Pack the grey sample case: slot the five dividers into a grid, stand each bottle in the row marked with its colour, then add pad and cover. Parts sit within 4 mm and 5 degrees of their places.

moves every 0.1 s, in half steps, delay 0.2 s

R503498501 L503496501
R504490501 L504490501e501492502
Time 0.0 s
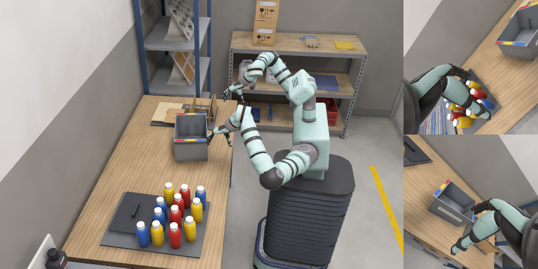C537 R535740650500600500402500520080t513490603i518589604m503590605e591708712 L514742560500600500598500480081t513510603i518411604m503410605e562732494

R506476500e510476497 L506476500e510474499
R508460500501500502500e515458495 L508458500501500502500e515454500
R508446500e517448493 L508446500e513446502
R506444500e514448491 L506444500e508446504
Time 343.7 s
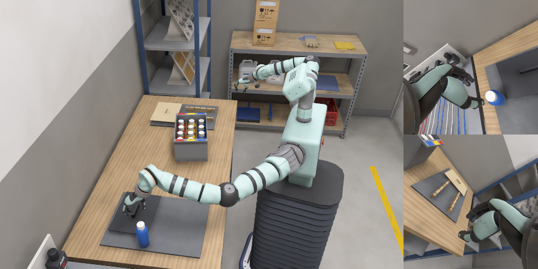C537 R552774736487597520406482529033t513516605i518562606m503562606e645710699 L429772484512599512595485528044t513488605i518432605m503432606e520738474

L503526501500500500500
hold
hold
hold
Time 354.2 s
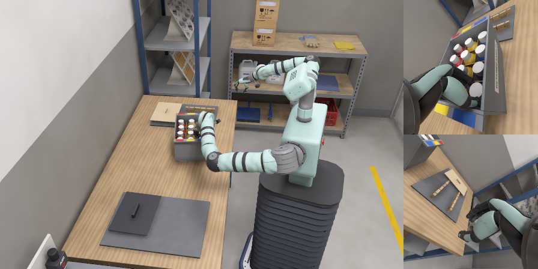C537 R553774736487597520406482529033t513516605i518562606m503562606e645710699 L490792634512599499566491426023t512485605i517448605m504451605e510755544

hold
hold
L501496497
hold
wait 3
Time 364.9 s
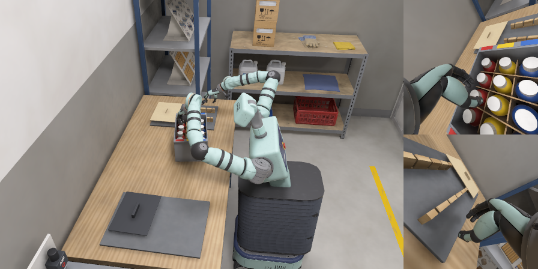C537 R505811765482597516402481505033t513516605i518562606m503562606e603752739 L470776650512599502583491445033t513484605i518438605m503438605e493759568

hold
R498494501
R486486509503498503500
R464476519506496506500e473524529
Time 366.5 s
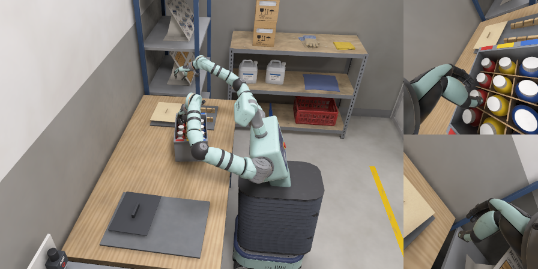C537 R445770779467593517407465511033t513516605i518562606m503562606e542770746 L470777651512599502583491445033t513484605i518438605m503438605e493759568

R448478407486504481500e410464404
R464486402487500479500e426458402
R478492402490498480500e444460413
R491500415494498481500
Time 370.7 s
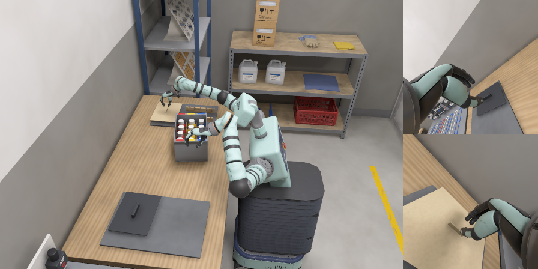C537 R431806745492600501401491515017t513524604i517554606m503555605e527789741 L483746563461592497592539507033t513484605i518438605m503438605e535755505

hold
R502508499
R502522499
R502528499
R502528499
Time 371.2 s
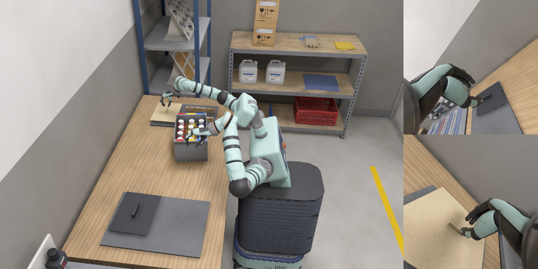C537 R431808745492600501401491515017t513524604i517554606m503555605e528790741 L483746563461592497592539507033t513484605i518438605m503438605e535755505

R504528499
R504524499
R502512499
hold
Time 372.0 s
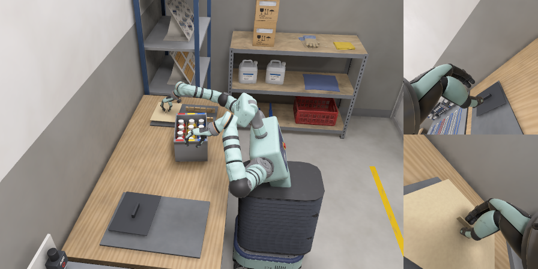C537 R431816745492600501401492515015t513525604i517552606m503553605e529793742 L483746563461592497592539507033t513484605i518438605m503438605e535755505

Rt500505500i500493500m500495500
Rt500505500i500493500m500495500
Rt500505500m500495500
Rt500505500i500498499m500495500
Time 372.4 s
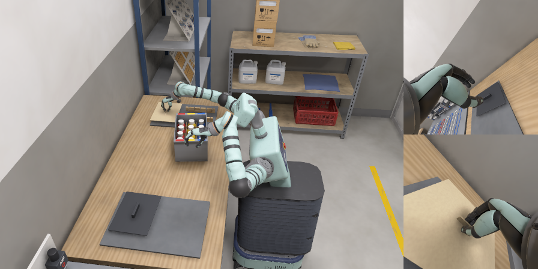C537 R431816745492600501401491515003t513530605i517546606m503547605e529794742 L483746563461592497592539507033t513484605i518438605m503438605e535755505

Rt500505500m500496500
Rt500504498i500494498m500499499
Rt501508497i500490497m500497498
Rt501513495i499487496m501495497
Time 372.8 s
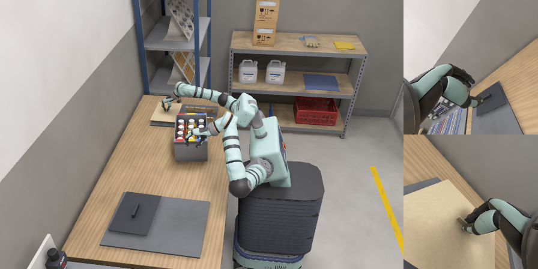C537 R431816745492600501401491515000t513532605i518545606m503545606e529793742 L483746563461592497592539507033t513484605i518438605m503438605e535755505

Rt501514495
Rt501515495
hold
hold
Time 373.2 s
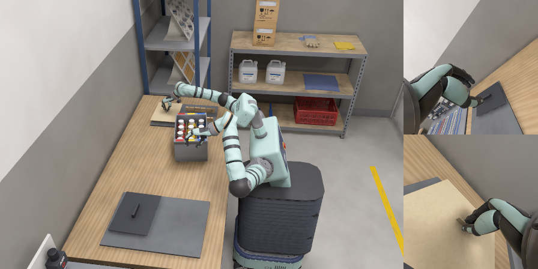C537 R431816745492600501401491515000t513532605i518542605m504543605e529794742 L483746563461592497592539507033t513484605i518438605m503438605e535755505

R504480499
R504458499
R502434499
R502416499 L504496499
R503402497
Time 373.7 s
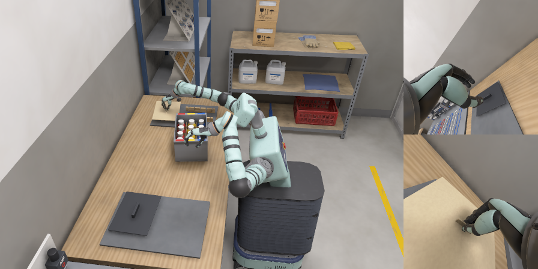C537 R431810745492600501401492515000t512532605i518541605m504544605e528790741 L483746564461592497592539507033t513484605i518438605m503438605e535755505

R505392496t503516494i499492497
R510392484500498500500
R518398469
R529416445499498498500
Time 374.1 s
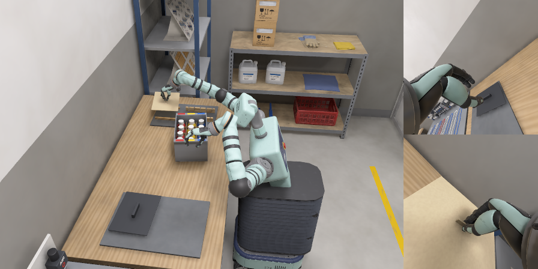C537 R431789744492600501401492514000t512532605i518541605m504544605e523779735 L483745563461592496592539507033t513484605i518438605m503438605e535755505

R542440424499496498500e511478503
R550466411499496498500e522490516
R553486406497496497500
R552498404496494495500
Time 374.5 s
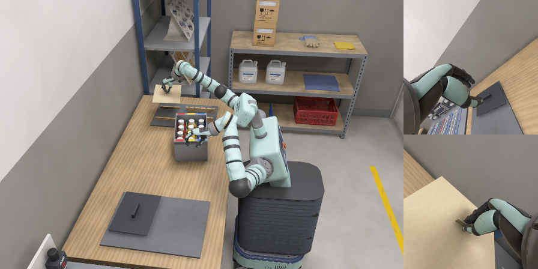C537 R438773731492600501401492512000t512532605i518541605m504544605e525773736 L483746563461592497592539507033t513484605i518438605m503438605e535754505

R552500402496494495500
R551498401495494497500t504516494
R553498400495494497500
R555500401496494495500
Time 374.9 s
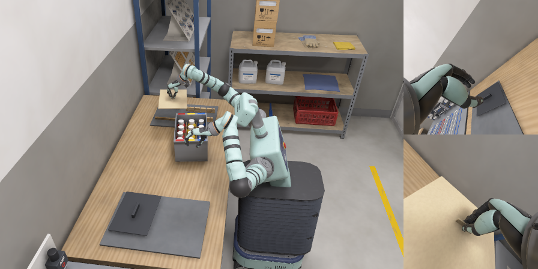C537 R450772707494600499401494508000t513532605i518541605m504544605e529772738 L483746563461592497592539507033t513484605i518438605m503438605e535754505

R553498402496494495500
R553498402496494495500
R553498402496494495500
R553500402495494497500
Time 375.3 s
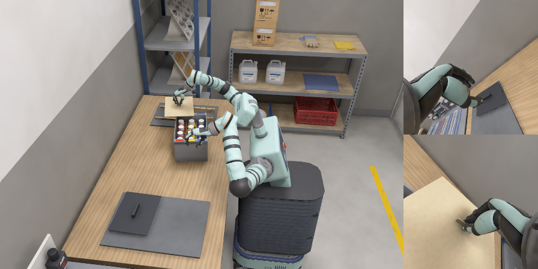C537 R461772686496600497400496504000t513532605i518542605m504544605e528767736 L483745563461592497592539507033t513484605i518438605m503438605e535754505

R553500402495494497500
R552498404496494495500
R550498409496494495500
R540498427
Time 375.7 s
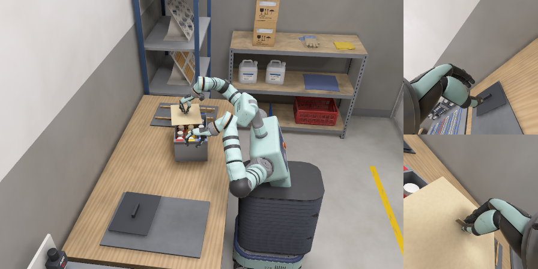C537 R472773665498600495400499501000t513532605i518542605m504544605e524761729 L483745563461592497592539507033t513484605i518438605m503438605e535754505

R529498451
R516498476497498499500
hold
hold
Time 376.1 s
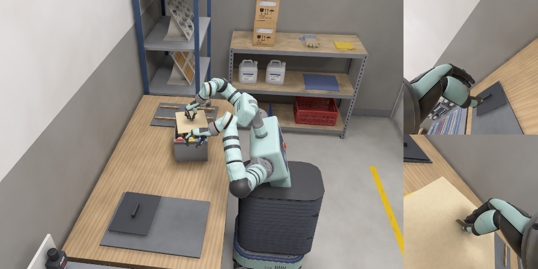C537 R478773653500600494400500499000t513532605i518542605m504544605e522756723 L483746563461592497592539507033t513484605i518438605m503438605e535754505

Rt505516494
hold
hold
hold
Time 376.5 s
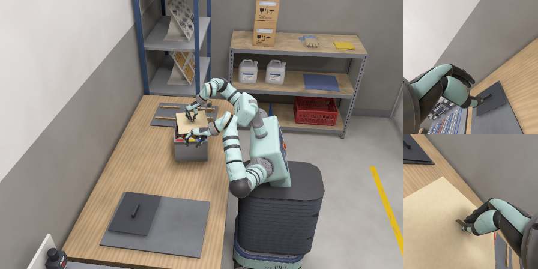C537 R478773653500600493400500498000t514532605i518542605m504544605e522756723 L483746563461592497592539507033t513484605i518438605m503438605e535754505

R501498504
hold
R503496501
hold
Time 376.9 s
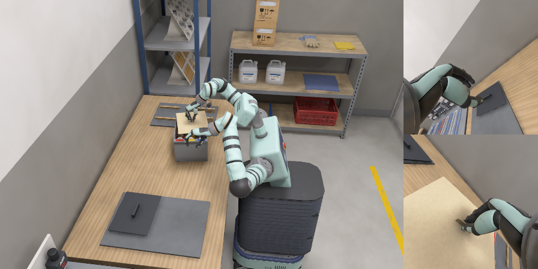C537 R478773653500600493400500498000t514532605i518542605m504544605e522757723 L483746563461592497592539507033t513484605i518438605m503438605e535754505

hold
R503502501501504497500
R501506502501508496500
R499508503501508496500
R499508503502510493500
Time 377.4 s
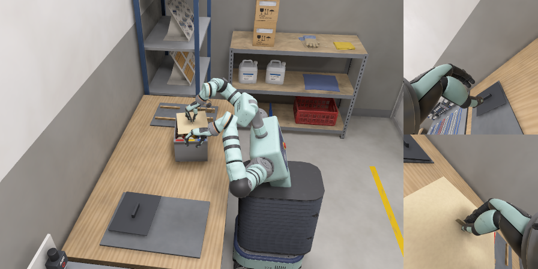C537 R478774653502600494400502501000t514532605i518542605m504544605e522756723 L483746563461592497592539507033t513484605i518438605m503438605e535754505

R501508502502510493500
R500506500501508496500
R503512501
R503516501t504517493i498492497m499495497e489518499
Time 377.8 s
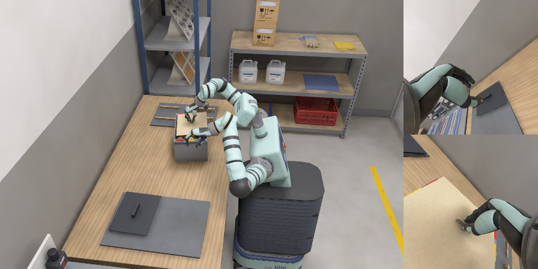C537 R478776653506600494401507508000t514532605i518542605m504544605e522755721 L483746563461592497592539507033t513484605i518438605m503438605e535754505

R497516505
R493510511
R493506511
R495506510
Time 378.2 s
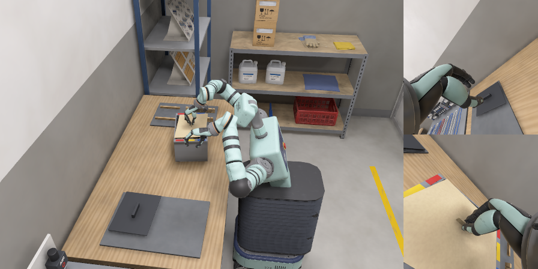C537 R476780654506600494401507508000t514532605i517543606m503544605e520758722 L483746563461592497592539507033t513484605i518438605m503438605e535755505

R498508507503500503500
R501512504504500505500
R503514501504502507500
R504514501504502507500
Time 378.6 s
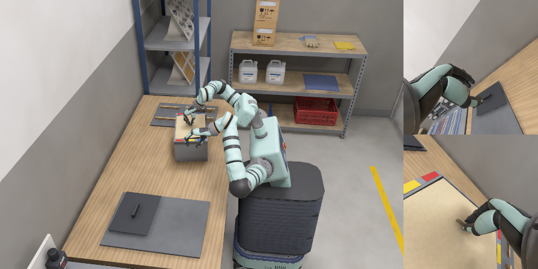C537 R476782655504600496400505508000t513532605i517542605m503544605e520760723 L483746563461592497592539507033t513484605i518438605m503438605e535755505

R506514500504500507500
R506512500504500507500
R506508498504500505500
R506504498
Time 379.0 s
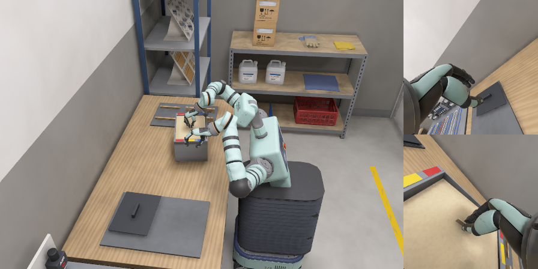C537 R476786655499600500400499509000t513532605i517542605m503544605e520760723 L483746563461592497592539507033t513484605i518438605m503438605e535755505

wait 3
Rt502509497i500496499m501498499
Rt500501500i500501500m500499500
Rt500499500m500501500
R503498501501500502500t500499500i500502501m499502500
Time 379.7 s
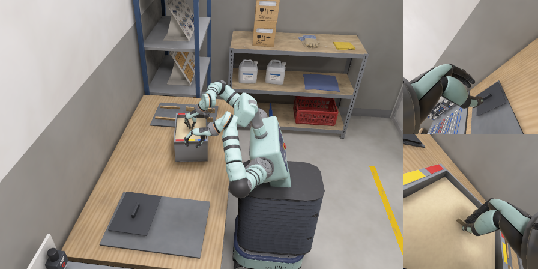C537 R476787655498600500400498509000t513532605i517543606m503545605e520760723 L483746563461592497592539507033t513484605i518438605m503438605e535755505

Rt501499500i500504501m500503500
Rt501498500i500507502m500503500
Rt501492499i500514500m500508500
Rt500491499i500513500m500507500
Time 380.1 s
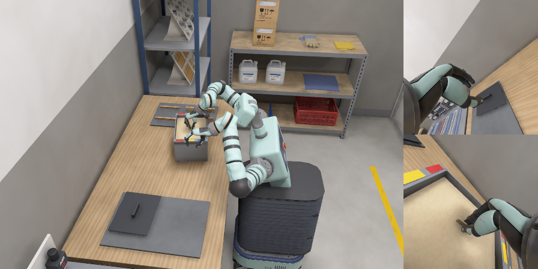C537 R476787655497600501400497509005t513529605i517546607m503548605e520760723 L483746563461592497592539507033t513484605i518438605m503438605e535755505

Rt500491498i501507498m501505500
Rt500498500m501502500
Rt500502500
Rt500503501i500499500
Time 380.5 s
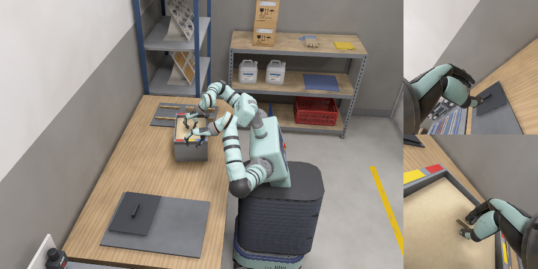C537 R476787655497600501400497509021t513521604i518555605m503554605e520761723 L483746563461592497592539507033t513484605i518438605m503438605e535755505

hold
hold
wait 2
R503484501
R503468501
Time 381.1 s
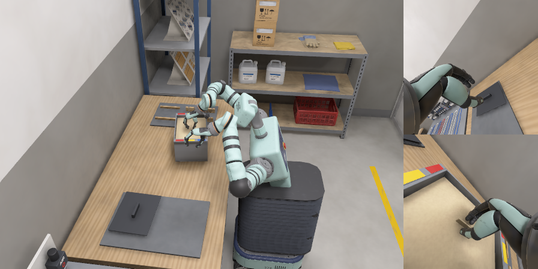C537 R476787655497600501400497509018t513523605i518554605m503554605e520760723 L483746563461592497592539507033t513484605i518438605m503438605e535755505

R504456501
R504450501
R503456501
R502466499
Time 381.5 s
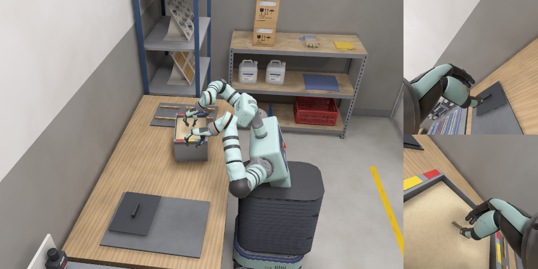C537 R476780655497600501400497509018t513523605i518554605m503554605e521756722 L483746563461592497592539507033t513484605i518438605m503438605e535755505

R503480501
R503492501
hold
hold
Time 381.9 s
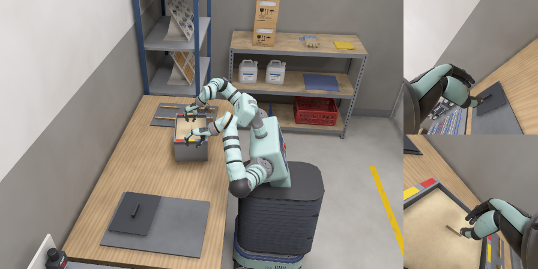C537 R476774655497600501400497509018t513523605i518554605m503554605e522754721 L483746563461592497592539507033t513484605i518438605m503438605e535755505

R503476503 L485496492501500497500
R504452505 L462496480500504494500
R507428510501498502500e508480491 L437498467499506490500
R511412522501498504500 L419498456500508485500
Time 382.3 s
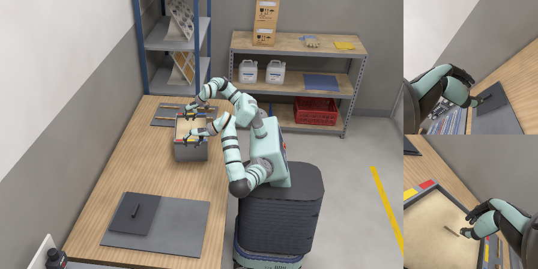C537 R476770655497600501400497509018t513523605i518554605m503554605e523751720 L479745561464593497593537506033t513484605i518438605m503438605e534756505

R519410542500496506500 L410496452500510485500
R527420561499494509500 L407496451500510485500
R534438577500492513500 L406496454498510486500
R538456591500490515500 L406496454498510488500
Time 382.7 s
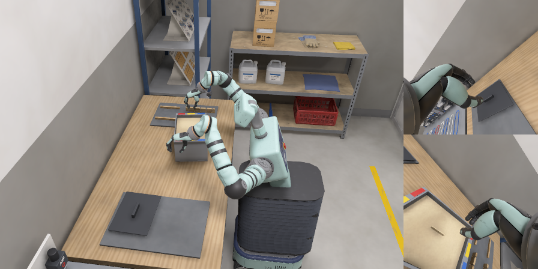C537 R480752663493600500400493505018t513524605i518554605m503554605e530746723 L460746551475597500597525500033t513484605i518438605m503438605e528757507

R538474597498488515500e546540569 L406496452498508488500
R541486598498488515500e553550571 L406500452498508486500
R541496598500490515500e565552570 L406510454498510488500
R540498596500490515500 L413520456498508488500t500498500i500501500m500501500
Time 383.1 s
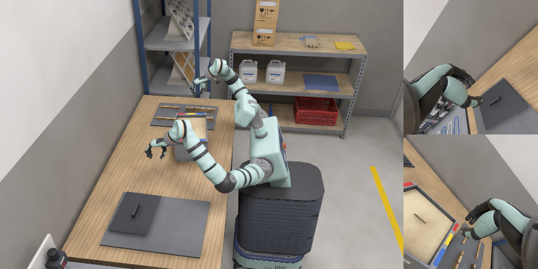C537 R488745686480598498402479496018t513524605i518554605m503554605e542754738 L436746539489599501599511491033t513484605i518438605m503438605e516756517

R535496579499492511500 L435528466500506492500t500495500i500503500
R528496563500494508500 L455532476498504494500t500499500i500501500
R525498553500494508500 L461532476497502497500
R526498559499492509500 L464544480497502497500t500501500
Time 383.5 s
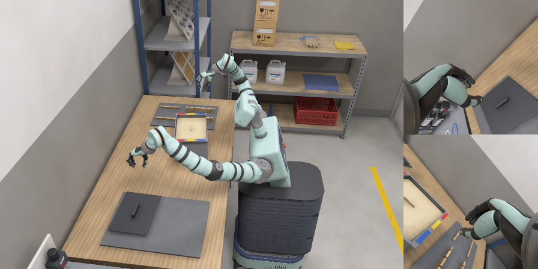C537 R494745702472596496405472491018t513524605i518554605m503554605e558762749 L423752532496600501599504486029t513481605i518440605m503439605e505754532

R532498576499492511500 L469570482499504496500
R533498580500492513500 L475590487499504496500
R530496562501492510500 L486598488
R520496538500496506500 L496604493
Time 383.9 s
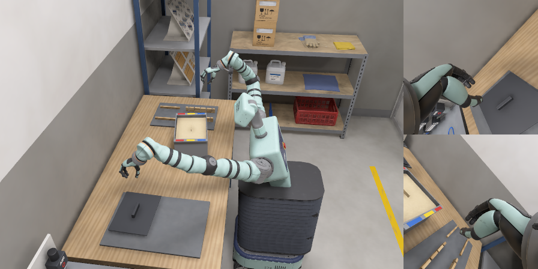C537 R501746719463593493408463485018t513524605i518554605m503554605e581765752 L415770528500600500599500484030t513482605i518439605m503439605e501759535

R509496516 L501606497e524564428
L504604501
L505602503
L503590503
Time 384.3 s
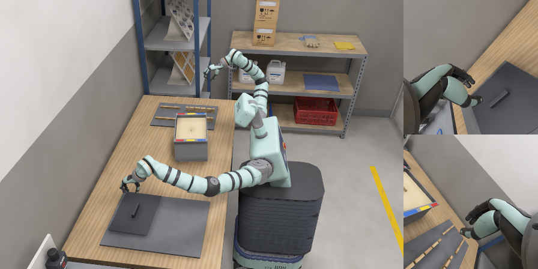C537 R502745722462592493409461484018t513524605i518554605m503554605e589765751 L415790527500600500599500484030t513482605i518439605m503439605e506773519

L503566501
L504542501
L504518501
hold
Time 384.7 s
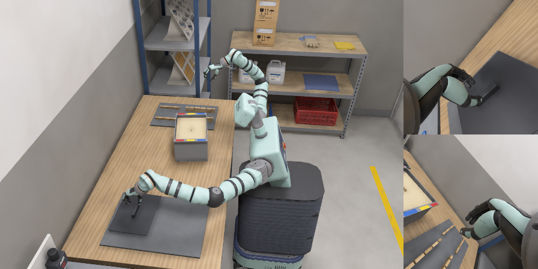C537 R502745722462592493409461484018t513524605i518554605m503554605e589765751 L415806528500600500599500484030t513482605i518439605m503439605e509780513

hold
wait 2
R501498497
hold
R502498499
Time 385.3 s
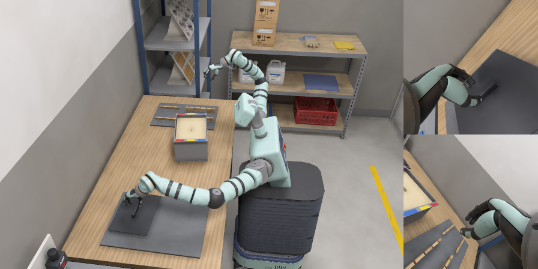C537 R502745722462592493409461484018t513524605i518554605m503554605e588765751 L415807528500600500599500484030t513482605i518439605m503439605e509781513

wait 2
L502510499
L502522499
L502528499
L503530501
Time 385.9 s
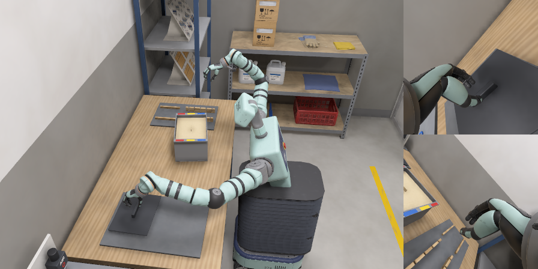C537 R502745722462592493409461484018t513524605i518554605m503554605e588765751 L415809528500600500599500484030t513482605i518439605m503439605e509782513

L503526501
L504522499
L504512499
hold
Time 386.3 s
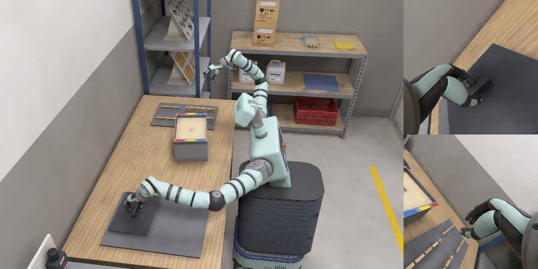C537 R502745722462592493409461484018t513524605i518554605m503554605e588765751 L415816528500600500599500484030t513482605i518439605m503439605e510784512

hold
Lt500497500i500503500m500502500
Lt500495500i500505500m500505500
Lt500495500i500505500
Lt500495500i500505500m500505500
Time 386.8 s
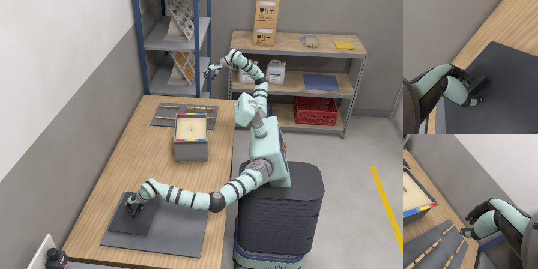C537 R502745722462592493409461484018t513524605i518554605m503554605e588765751 L415817528500600500599500484026t513480605i518442605m503441605e510784511

Lt500496500i500505500m500505500
Lt500496500i500505500m500505500
Lt500496500i500505500m500505500
Lt500495500i500501500m500505500
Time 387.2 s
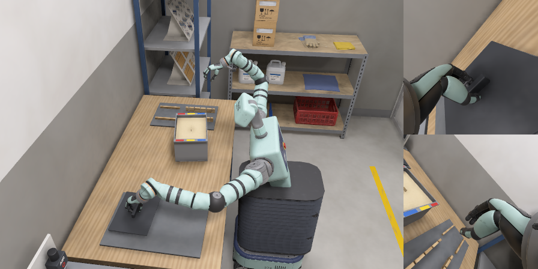C537 R502745722462592493409461484018t513524605i518554605m503554605e588765751 L415817528500600500599500484015t513474605i518448605m503447605e510784511

Lt500497500m500499500
Lt500495498i500505498m500501499
Lt501489496i500509497m500504498
Lt501486494i499511496m500506497
Lt501486495
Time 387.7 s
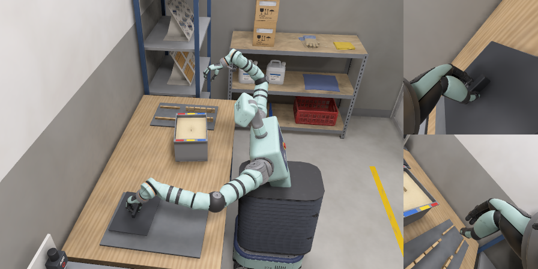C537 R502745722462592493409461484018t513524605i518554605m503554605e588765751 L415817528500600500599500484009t513472604i517450605m503449605e510784511

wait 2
L502478499
L502458499
L503436501
L503416503
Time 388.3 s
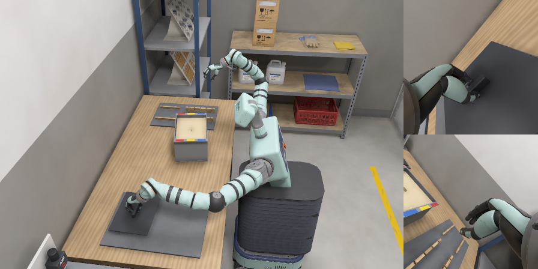C537 R502745722462592493409461484018t513524605i518554605m503554605e588765751 L415815527500600501599500484009t513472604i517450605m503450605e509783512

R504498501500498500500 L503400503
L503394503
L507392508
L512392517
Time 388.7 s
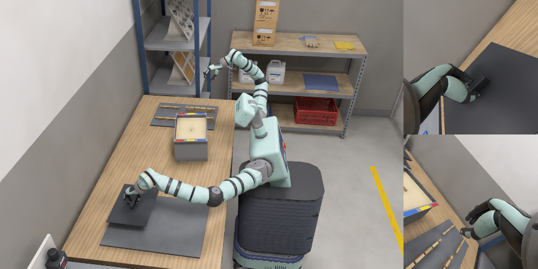C537 R502745722462592493409461483018t513524605i518554605m503554605e589765751 L415796528500600501599500484009t513472604i517450605m503450605e506776517

L522404537499498498500e489450539
L531420560499496498500e501458523
Re490502503 L541444577500496500500e508476504
L547468590500496500500e509488495
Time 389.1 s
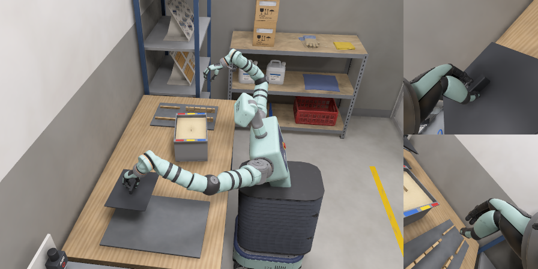C537 R502745722462592493409461483018t513524605i518554605m503554605e589764751 L419774536501600501599499485009t513472604i517450605m503450605e505766523

L548486594501496497500e509494495
L546494595503496497500e504492501
L548496596503498497500
L551496597503498497500
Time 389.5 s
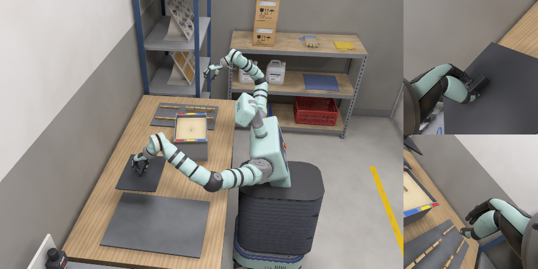C537 R502746722462592493409461483018t513524605i518554605m503554605e588765751 L427770553501600501599499488009t513472604i517450605m503450605e507763522

L551496597503496497500
L549496598503496497500
L547496597501496497500
R502496499 L548496596501496497500
